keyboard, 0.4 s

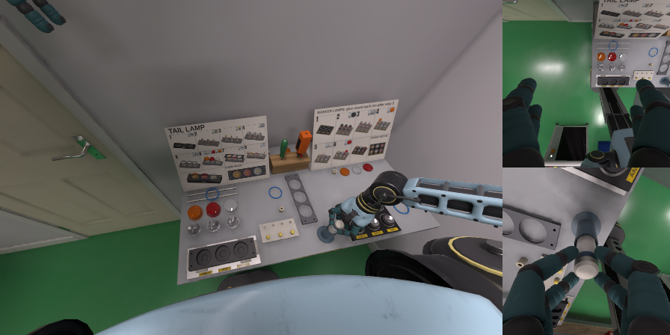R 303 579 180, -15 98 -9, 51 0 -86, 17, tips 19 -16 131, 19 17 131, -19 18 131, -19 -17 131. L -360 68 305, 0 100 0, 98 0 18, 112, tips 19 66 131, 19 -66 131, -19 -66 131, -19 66 131. Base. Head -10 54. Camera 714, 0 81 59, 100 0 0

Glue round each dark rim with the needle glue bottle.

R> f16 x14 thumb 0 6 0 index 0 -6 0 middle 0 -5 0 ring 0 6 0
